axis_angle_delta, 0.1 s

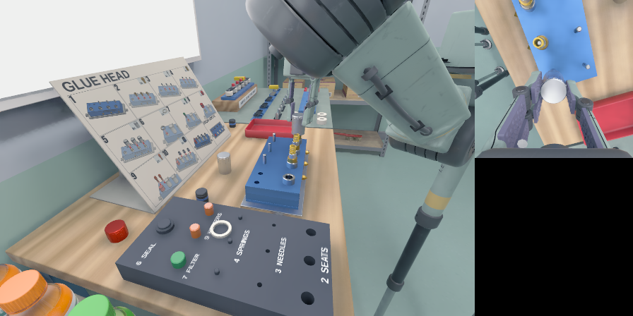R 468 -109 90, 3 7 -100, 95 -30 1, 32. Base. Camera 428 457 277, 31 -82 -48, -94 -32 -6

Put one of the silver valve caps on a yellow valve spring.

position: 0.0 0.0 -0.4; rotation: 0.99 0.10 0.11 0.5; gripper: 2.3
base: 0.0 0.0 0.0
